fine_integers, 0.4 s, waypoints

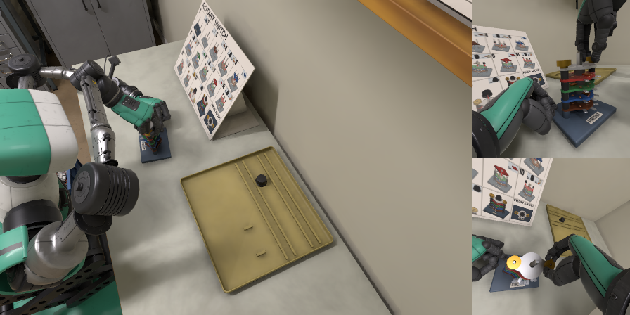R 467 47 128, 0 0 -100, 80 -60 0, 15, tips 16 31 124, 23 59 125, 6 63 125, -10 43 55, -22 42 50. L 517 127 23, 7 -74 -66, -78 38 -50, 0, tips 21 -44 80, 18 -45 123, 6 -43 74, -10 -40 67, -22 -39 60. Base. Camera 432 -577 806, 27 51 -82, 89 -45 2
46743,4720,12825,-28052,-14113,-42,1473,1572,3134,12364,2333,5925,12455,618,6290,12493,-1017,4273,5546,-2196,4209,5049,51726,12696,2345,11643,-23503,10963,0,2108,-4414,8018,1772,-4460,12327,598,-4347,7420,-977,-4028,6652,-2241,-3898,5995,0,0,0

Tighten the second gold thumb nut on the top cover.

46854,4667,12861,-28342,-13526,19,49,2253,5926,11267,2132,4814,12053,575,4580,11675,-1031,4298,5524,-2136,4161,5089,51698,12731,1335,11773,-23564,10669,0,2107,-4380,8103,2158,-3236,11740,596,-4346,7429,-953,-4017,6632,-2278,-3866,6047,13,-5,3
